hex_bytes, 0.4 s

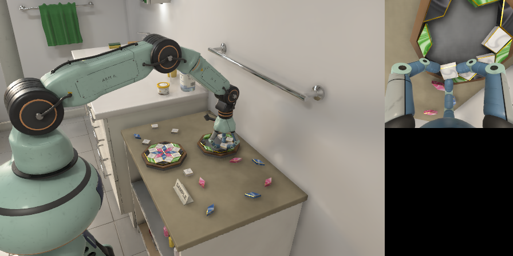R 129 700 1032, 0 100 0, 91 0 41, 33, tips 0 -26 132, 21 12 132, -20 11 132. Base. Camera 732, 0 51 86, 100 1 0

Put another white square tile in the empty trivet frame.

7F1814840800800800DFF800800800800800800800800800800800800
